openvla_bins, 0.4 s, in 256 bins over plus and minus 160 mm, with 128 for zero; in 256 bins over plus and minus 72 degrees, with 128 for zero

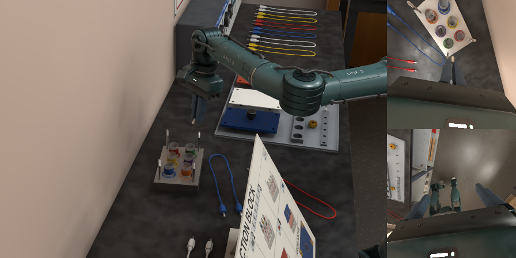R 771 -370 1702, -2 85 52, 94 -17 31, 110. L 11 -34 1498, -11 88 46, -62 -42 66, 6. Base. Camera 889, 2 -85 -52

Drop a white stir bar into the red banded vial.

128 128 128 128 128 128 255 93 138 115 126 126 130 9 128 128 128
